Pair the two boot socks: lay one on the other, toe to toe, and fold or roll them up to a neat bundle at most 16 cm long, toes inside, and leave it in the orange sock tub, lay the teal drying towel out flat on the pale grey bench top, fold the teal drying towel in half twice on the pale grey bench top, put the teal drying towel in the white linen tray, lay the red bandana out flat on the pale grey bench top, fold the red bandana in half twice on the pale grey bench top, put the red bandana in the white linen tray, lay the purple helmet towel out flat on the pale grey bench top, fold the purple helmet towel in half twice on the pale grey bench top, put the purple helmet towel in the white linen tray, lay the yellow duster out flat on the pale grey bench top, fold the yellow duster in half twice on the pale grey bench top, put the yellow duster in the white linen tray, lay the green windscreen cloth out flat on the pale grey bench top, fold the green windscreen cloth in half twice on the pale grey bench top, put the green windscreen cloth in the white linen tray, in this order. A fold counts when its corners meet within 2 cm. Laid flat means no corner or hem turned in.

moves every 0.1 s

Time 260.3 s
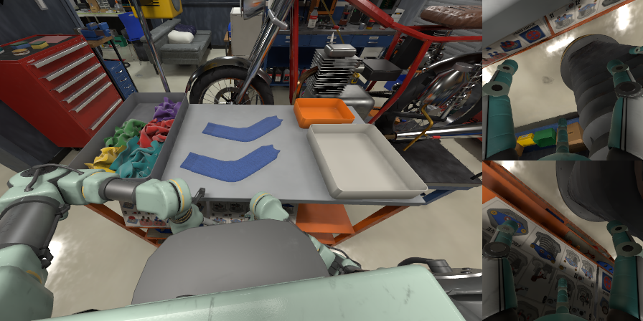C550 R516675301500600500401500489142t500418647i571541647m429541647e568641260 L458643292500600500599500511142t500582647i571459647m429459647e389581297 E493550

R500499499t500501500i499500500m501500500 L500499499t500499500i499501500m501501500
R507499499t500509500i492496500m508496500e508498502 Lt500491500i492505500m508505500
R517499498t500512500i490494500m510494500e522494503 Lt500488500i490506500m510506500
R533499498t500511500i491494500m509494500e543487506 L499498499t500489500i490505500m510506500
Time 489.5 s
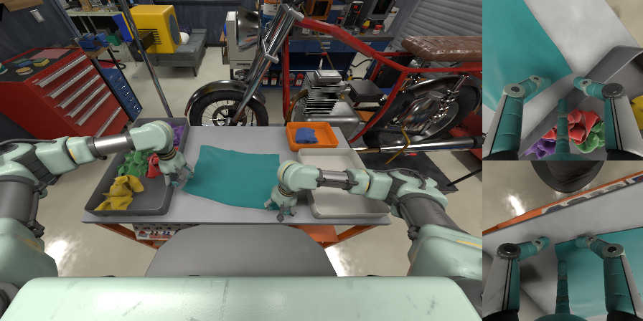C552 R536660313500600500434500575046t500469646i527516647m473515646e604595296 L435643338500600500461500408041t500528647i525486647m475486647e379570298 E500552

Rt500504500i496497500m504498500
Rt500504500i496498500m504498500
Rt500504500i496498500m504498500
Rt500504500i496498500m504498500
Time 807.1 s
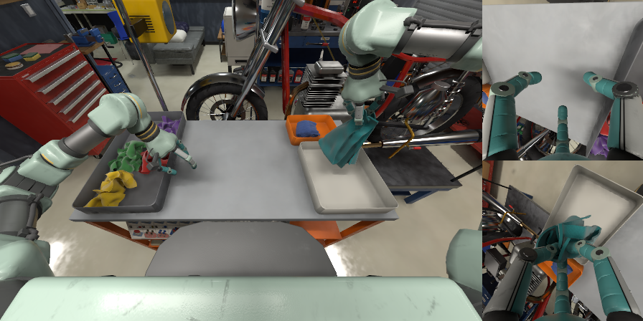C552 R587576350550587500413550500009t500491646i512507645m487506646e609523299 L446616336535594502422530445075t500545647i539477647m461478647e376581290 E500552

R457483496500500486500e447461521 L488495495502505498500
R454491497500500490500 L489495495502505498500
R452496496500500494500 L490495496502504498500
R452498496500500496500 L491495496502504499500
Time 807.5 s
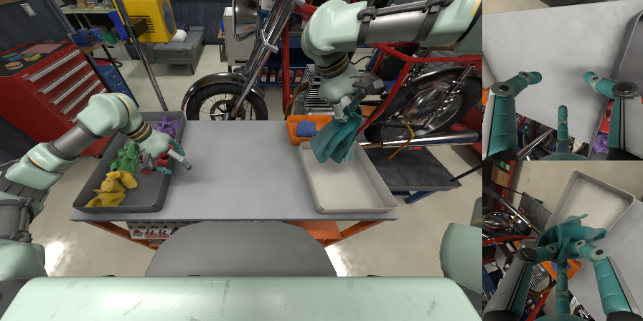C552 R573573350559580500420559500009t500491646i511507645m487506646e593512305 L443615335537593502420533450075t500545647i539477647m461478647e373581286 E500552

R452498495500500497500 L492495496501504499500
R452498495500500497500 L493495495501504499500
R452498495500500497500 L493496495501504499500
R453499494500500497500e453496513 L493496496502504499500
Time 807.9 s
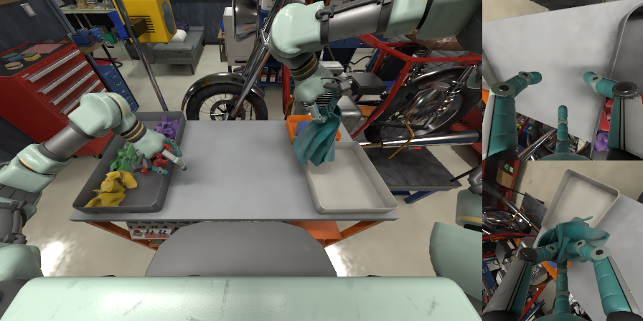C552 R557572348562578500422562499009t500490646i511507645m487506646e578507309 L440614334538592501418535454075t500545647i539477647m461478647e371580284 E500552

R453499494 L492496496502504499500
R453499493500500498500 L492496496502504499500
R453501494 L491496496501504499500
R453504493 L491496496501504499500
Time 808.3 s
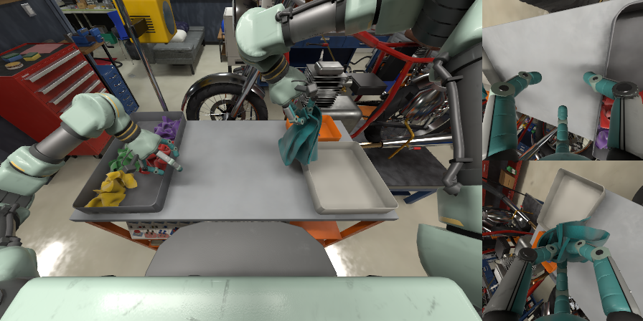C552 R542573347564577500423564499009t500490646i511507645m487506646e563505312 L437613333540592501417537458075t500545647i539477647m461478647e370580282 E500552

R454507494 L491496496501504498500
R455510495m526486481 L491496496502505498500
R455513496 L491495496502505498500
R457514497e458518507 L492495496502504499500
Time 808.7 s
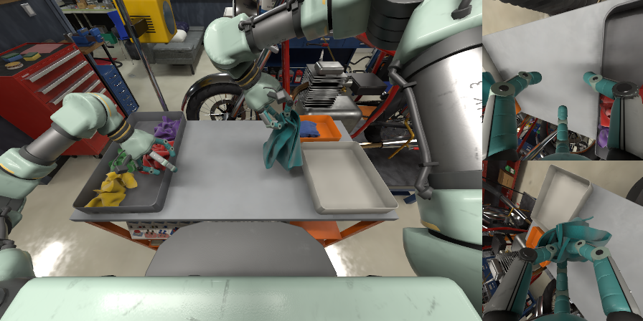C552 R526576346564577500423564500009t500490646i511507645m487506646e549507314 L434612332542591501416539463075t500545647i539477647m461478647e368579279 E500552

R464513498 L493496496501503499500
R473510498 L495496497501502499500
R485506498
hold
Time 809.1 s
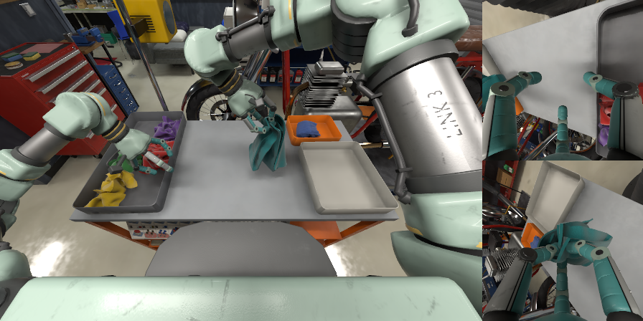C552 R518580346564577500423564499009t500490646i511507645m487506646e540511315 L432611332543590501415540466075t500545647i539477647m461478647e367578277 E500552

hold
hold
hold
hold
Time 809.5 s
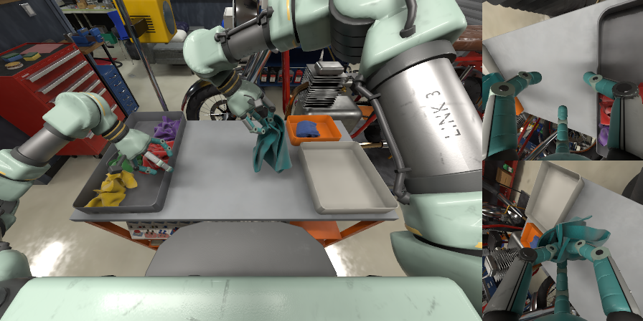C552 R517580346564577500423564499009t500490646i511507645m487506646e539511315 L432611332543590501415540466075t500545647i539477647m461478647e367578277 E500552

R502499499 L501499499
R503499499 L502499499
hold
hold
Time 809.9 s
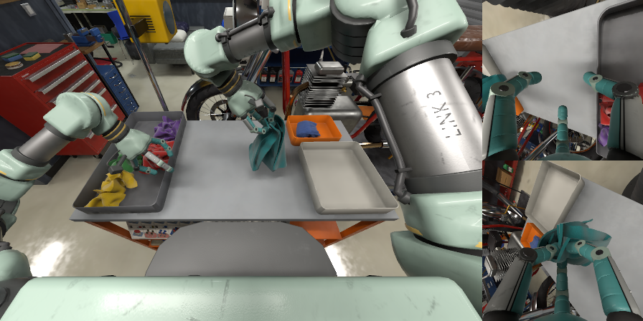C552 R518580346564577500423564499009t500490646i511507645m487506646e539511315 L433611332543590501415540466075t500545647i539477647m461478647e367578277 E500552

hold
hold
hold
hold
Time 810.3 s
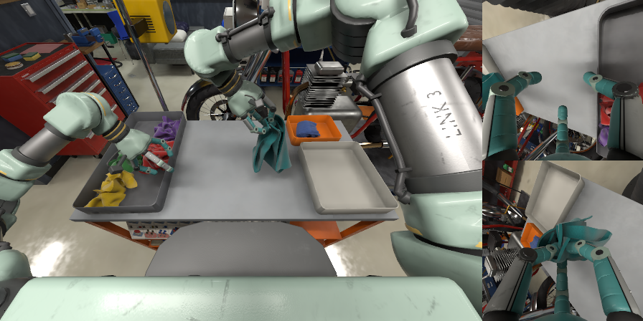C552 R518580346564577500423564499009t500490646i511507645m487506646e539511315 L433611332543590501415540466075t500545647i539477647m461478647e367578277 E500552

hold
hold
hold
hold
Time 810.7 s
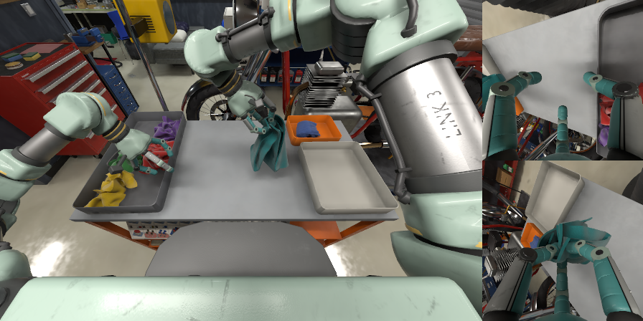C552 R518580346564577500423564499009t500490646i511507645m487506646e539511315 L433611332543590501415540466075t500545647i539477647m461478647e367578277 E500552

hold
hold
hold
hold
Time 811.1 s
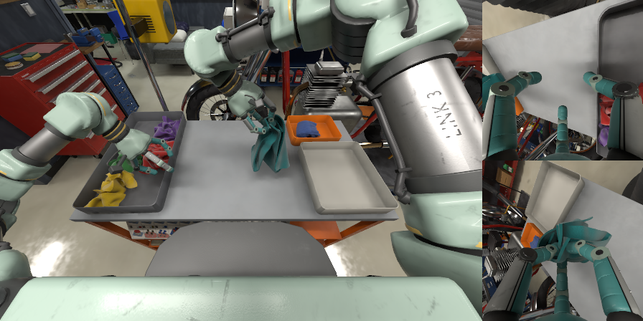C552 R518580346564577500423564499009t500490646i511507645m487506646e539511315 L433611332543590501415540466075t500545647i539477647m461478647e367578277 E500552

hold
hold
hold
hold
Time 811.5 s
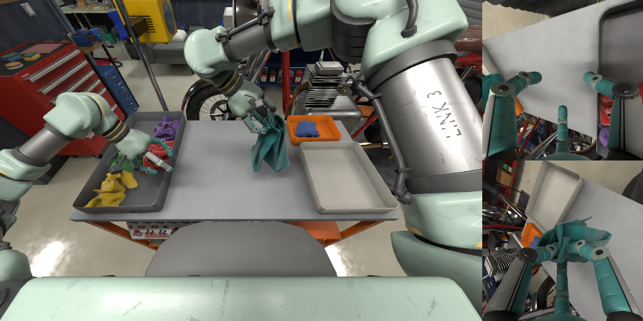C552 R518580346564577500423564499009t500490646i511507645m487506646e539511315 L433611332543590501415540466075t500545647i539477647m461478647e367578277 E500552

hold
hold
hold
hold
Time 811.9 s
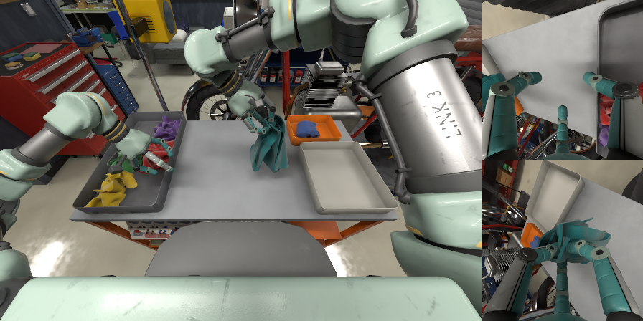C552 R518580346564577500423564499009t500490646i511507645m487506646e539511315 L433611332543590501415540466075t500545647i539477647m461478647e367578277 E500552

hold
hold
hold
hold
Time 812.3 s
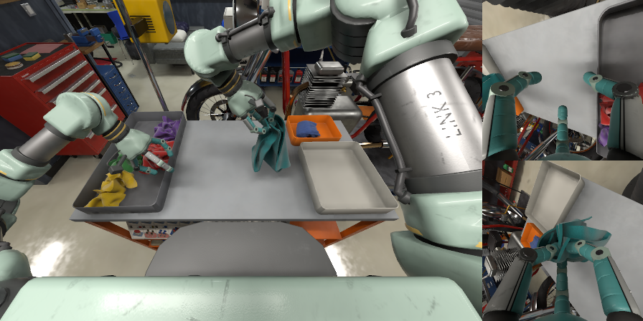C552 R518580346564577500423564499009t500490646i511507645m487506646e539511315 L433611332543590501415540466075t500545647i539477647m461478647e367578277 E500552

hold
hold
hold
hold
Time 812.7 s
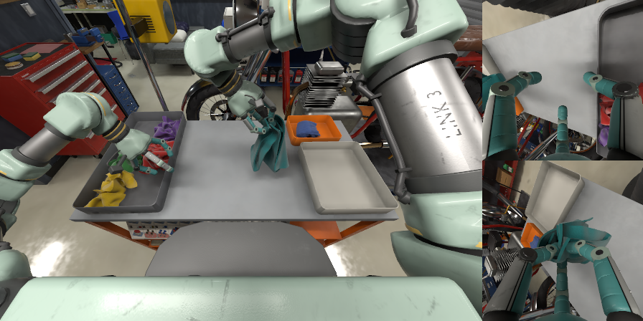C552 R518580346564577500423564499009t500490646i511507645m487506646e539511315 L433611332543590501415540466075t500545647i539477647m461478647e367578277 E500552

hold
R494500499501500502500 L499499498
R485501499501500504500 L496498498
R473502499500500507500 L491496498
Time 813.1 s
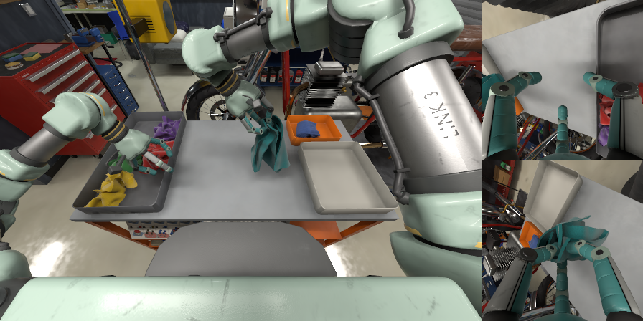C552 R515581346562578500422562500009t500490646i511507645m487506646e538511315 L432611331543590501415540466075t500545647i539477647m461478647e366578277 E500552

R465502498500500509500 L487494498
R460503498500500510500 L483493497
R459504498500500511500 L480493497
R459505499500500511500 L478493496
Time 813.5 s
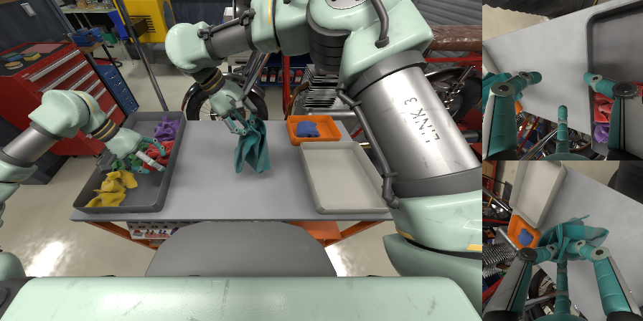C552 R504582346555584500416555500009t500491646i511507645m487506646e533514315 L427610331543590501415540466075t500545647i539477647m461478647e365576274 E500552

R459507498500500511500 L477492496
R460508498500500512500 L475492496
R460510498500500512500 L473492496
R461511498501500513500 L470491496
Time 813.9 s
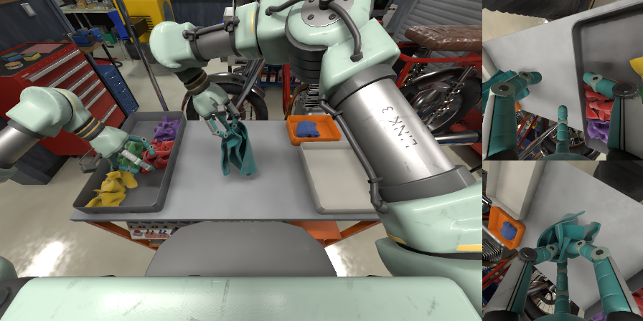C552 R488586346542591499409542500009t500491646i511507645m487506646e527519316 L418607330543590501415540466075t500545647i539477647m461478647e362573269 E500552

R462513498501500513500 L468490496
R463515498501500514500 L465488496
R466518498500500515500 L466488496
R480524499500500515500 L474490496
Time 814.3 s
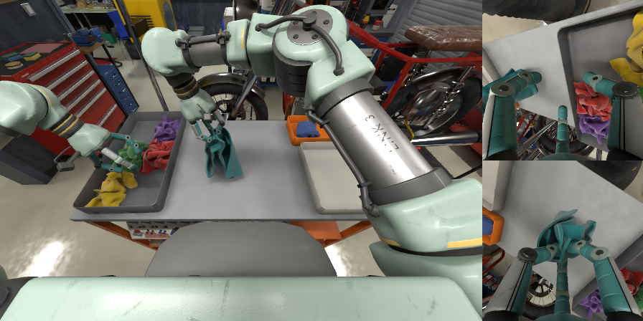C552 R477590346530595500405530500009t500491646i512508645m487506646e523525317 L408605329543590501415541466075t500545647i539477647m461478647e359568264 E500552

R496528499500500513500 L484494497
R515529500500500511500 L493497497
R528527500500500509500e543524516
R536524500500500508500
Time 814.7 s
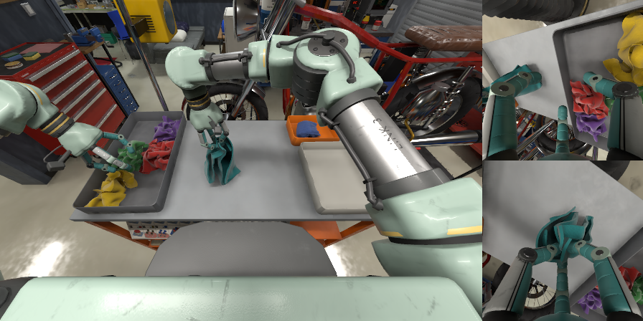C552 R479601346516599500401516500009t500491646i512508645m487506646e533531321 L403603329543590501415541466075t500545647i539477647m461478647e358566262 E500552

R539520499500500509500
R540516499500500511500 L501498499
R542514499500500512500
R543513499500500513500
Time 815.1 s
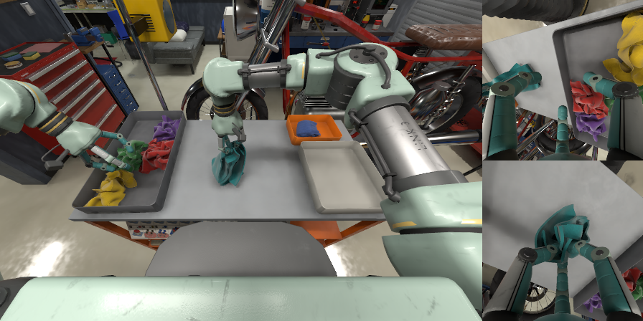C552 R491606346504600500400504500009t500491646i512508645m487507646e552537325 L403603329543590501415540466075t500545647i539477647m461478647e358566262 E500552

R545514499500500514500
R544515500499500514500 L505500499500501501500
R544517500499500514500 L509502499
R543517499499500513500 L518506499501502500500
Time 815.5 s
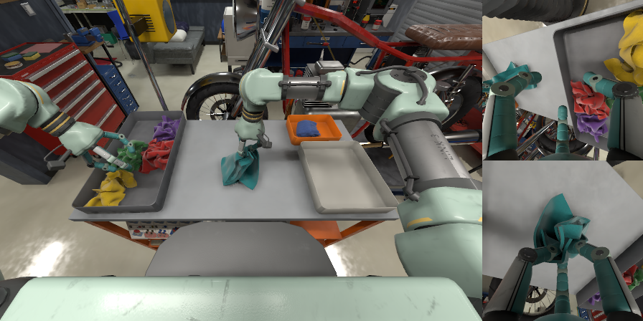C552 R504612347489599499401489500009t500492645i512508645m487507646e574545323 L404603329542591500415540466075t500545647i539477647m461478647e358567263 E500552

R542517498500500513500 L527510500501502500500
R539517498500500512500 L535514500502502500500
R535517498500500512500 L541516501501502500500
R532517498500500511500 L543515501501502500500
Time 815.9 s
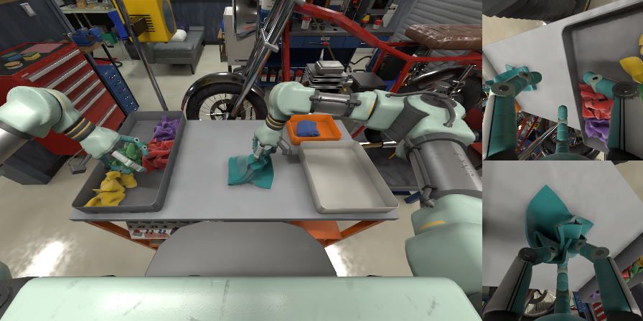C552 R516618346475597499403475500009t500492645i512508646m487507646e592555317 L415608330542591500414540469075t500545647i539477647m461478647e359571266 E500552

R531518499500500511500 L544514502501502500500e516523522
R530519499500500510500 L543514501501502500500e517523522
R529521500500500508500 L542514501502503500500e518524522
R527522499500500507500 L541515501
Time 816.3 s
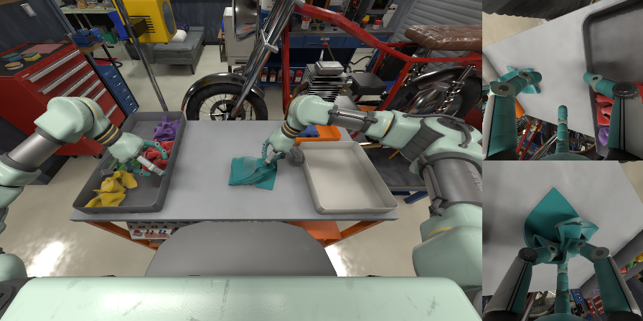C552 R525625346465594499406465500009t500492645i512508646m487507646e603563309 L428614330542591500413541472075t500545647i539477647m461478647e364578273 E500552

R525522498500500507500 L540514502502503500500
R520518498501500506500 L534511502
R515514498501500504500 L526508502
R509508498 L516504500
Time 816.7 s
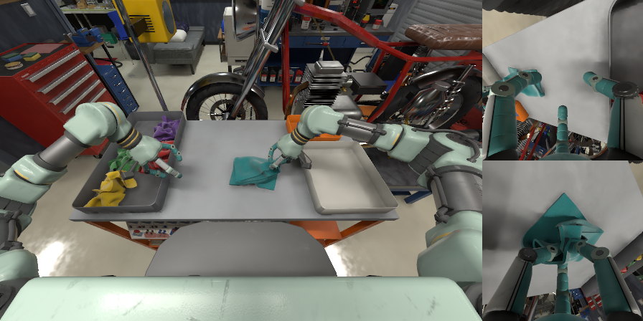C552 R531631346460592500408460499009t500492645i512509646m487507646e609569303 L439617331542591501413541474075t500545647i539477647m461478647e369583279 E500552

R504504498500500501500
hold
R500499499 L500499499
hold
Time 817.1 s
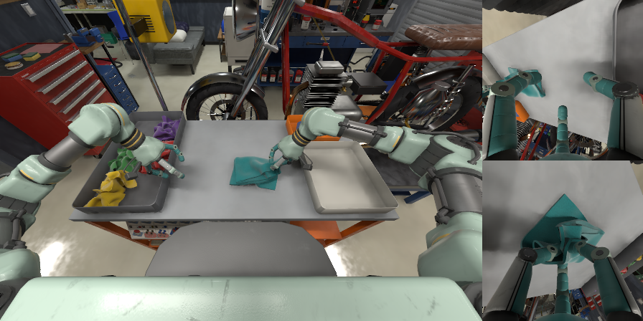C552 R532632346459591500409459500009t500492645i512509646m487507646e610570302 L440618331542591501413541474075t500545647i539477647m461478647e370584280 E500552

hold
hold
hold
R499498499
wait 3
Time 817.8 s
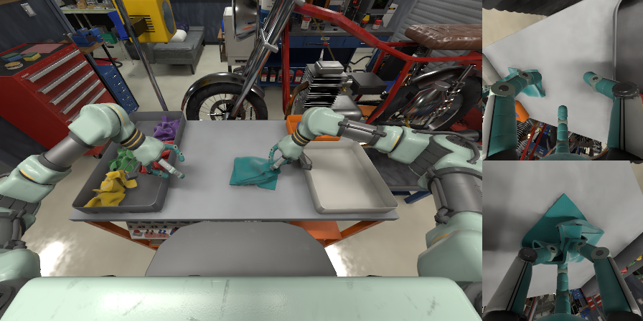C552 R531632346459591500409459500009t500492645i512509646m487507646e610570303 L440618331542591501413541474075t500545647i539477647m461478647e370584280 E500552

hold
L508501501501502501500t500491500i493505500m507504500
L517505503501503503500t500488500i490506500m510506500
L529510505502505505500t500487500i489506500m510506500
L537513507502506506500t500497499i496502499m503502499
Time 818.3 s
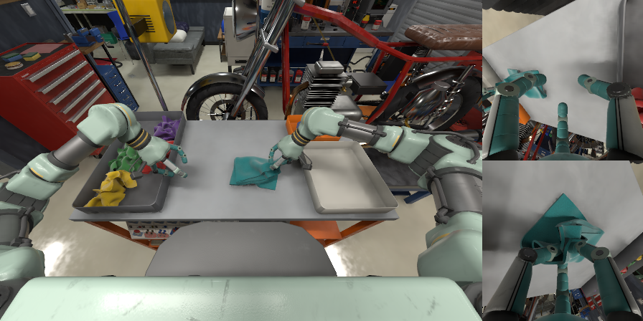C552 R531632346459591500409459500009t500492645i512509646m487507646e610570303 L444620332540592500411539477055t500534647i531482647m469482647e373586283 E500552

L542514508502506507500t500493498i491505497m509505498e536516534
L544514509502506507500t500498499i497502499m502501499
L545514508503507507500t500493499i492505498m508504499
L545514508503507507500t500501501i501500501m500500501
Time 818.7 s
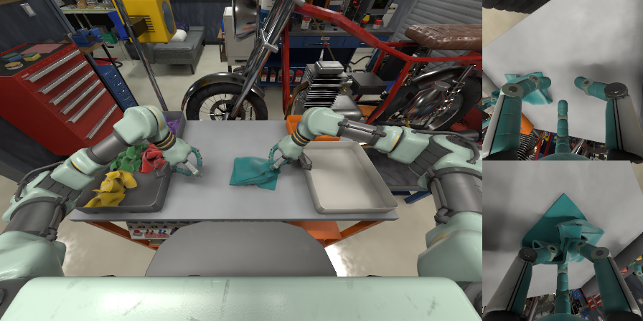C552 R531632346459591500409459500009t500492645i512509646m487507646e610570302 L457625335533594500407533484043t500529646i525485645m474485645e384590294 E500552

L544515507503507508500t500497499i496502499m504502499
L544515507502506508500t500503501i503498501m498499501
L544515507502506509500m498499501e549507528
L545514508502506509500e551506527
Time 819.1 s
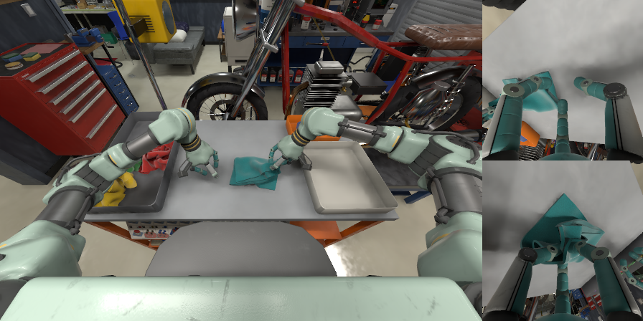C552 R531632346459591500409459500009t500492645i512509646m487507646e610570302 L471630338525597500403524492043t500530646i525485646m475486646e398592304 E500552

L545514508502506509500i502499501e554504526
L545514507501506510500e554502524
L544514506501505510500
L542513506501505510500
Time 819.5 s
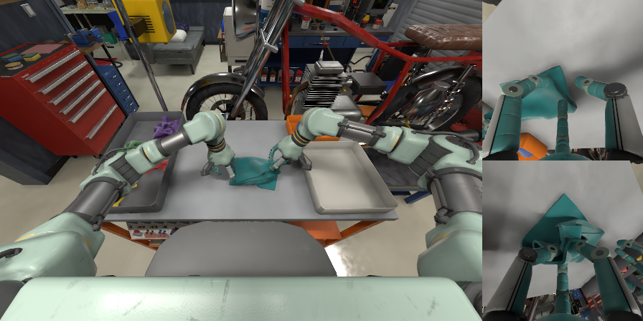C552 R531632346459591500409459500009t500492645i512509646m487507646e609571302 L486636341514599499401514499045t500531647i527484647m474485647e415593312 E500552

L536511505501505508500
L528509504501504506500
L516504502
L507501500
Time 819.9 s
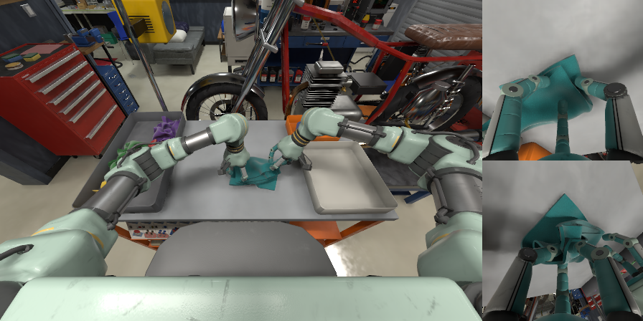C552 R531632346459591500409459500009t500492645i512509646m487507646e609570302 L496639342506600500400506504046t500531647i527484647m474485647e428593315 E500552

L501499499
hold
hold
hold
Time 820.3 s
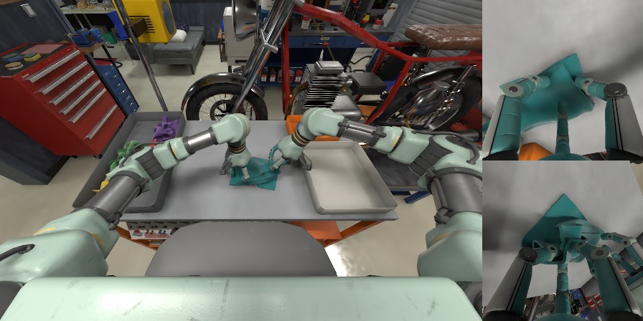C552 R531632346459591500409459500009t500492645i512509646m487507646e609570302 L497640343505600500400505504046t500531647i527484647m474485647e429593316 E500552

hold
hold
L498499499
hold
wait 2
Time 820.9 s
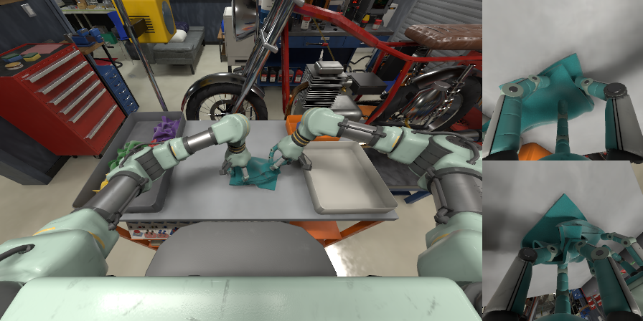C552 R531632346459591500409459500009t500492645i512509646m487507646e609570302 L496640343506600500400506504046t500531647i527484647m474485647e429593315 E500552

hold
L499503500
L500507502
L501510504
L501511504
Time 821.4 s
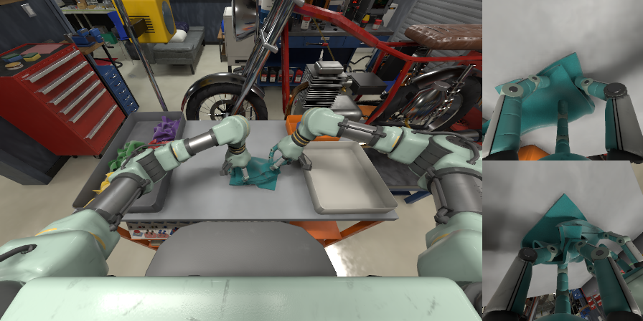C552 R531632346459591500409459500009t500492645i512509646m487507646e609570302 L496642343505600500400505504046t500531647i527484647m474485647e429594315 E500552

L501511504
L501511503e508512494
hold
L499503501
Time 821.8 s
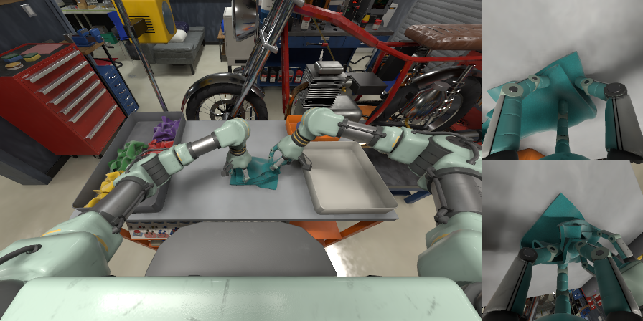C552 R531632346459591500409459500009t500492645i512509646m487507646e609571302 L497646345506600500400506504046t500531647i527484647m474485647e431597313 E500552

hold
L499500499
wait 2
Lt500495500i496503500m504503500
hold
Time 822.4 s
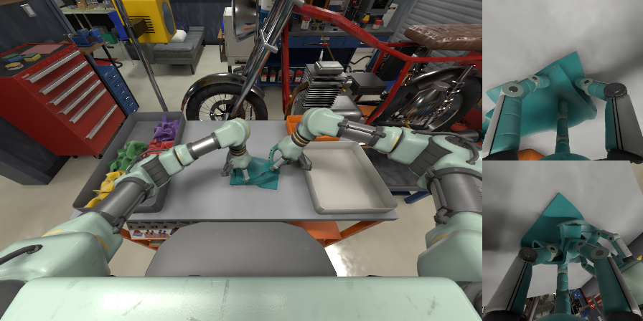C552 R531632346459591500409459500009t500492645i512509646m487507646e609571302 L497646345506600500400506504044t500530647i527485647m474485647e431598313 E500552

Lt500495500i495503500
Lt500495500i495502500m505503500
Lt500495500i495502500
Lt500495500i495503500m505503500
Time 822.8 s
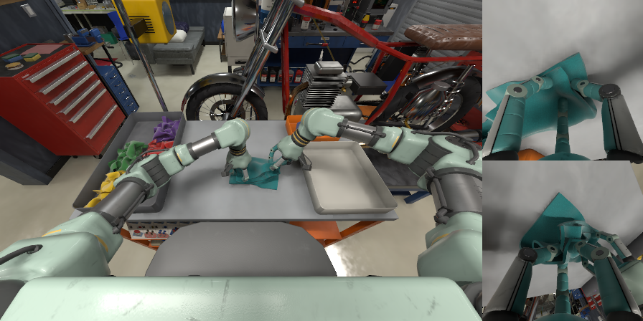C552 R531632346459591500409459500009t500492645i512509646m487507646e609571302 L497646345506600500400506504033t500523647i522487647m478488647e431598313 E500552

Lt500495500i495503500m505503500
Lt500495500i494503499m506503499
Lt500495500i493503499m507503499
Lt500495500i493503499m507503499
